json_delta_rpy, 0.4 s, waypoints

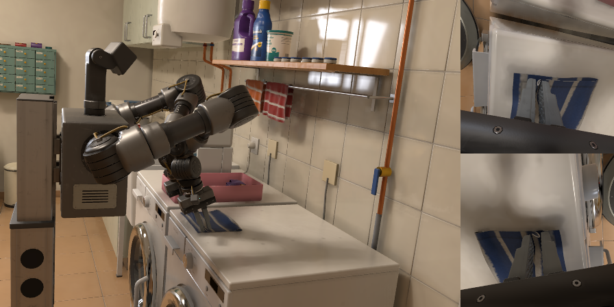R 398 -102 871, 37 0 -93, -93 0 -37, 13. L 394 83 871, 36 0 -93, 93 0 36, 7. Base. Camera -55 -1429 1375, 36 92 -18, 93 -35 8

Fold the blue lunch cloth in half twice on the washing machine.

{"right": {"position": {"x": -0.5, "y": 0.3, "z": 1.9}, "rotation": {"roll": 0.3, "pitch": 3.2, "yaw": 0.0}, "grip": 0.26}, "left": {"position": {"x": -0.6, "y": -0.3, "z": 2.9}, "rotation": {"roll": -0.3, "pitch": 3.4, "yaw": 0.0}, "grip": 0.26}}
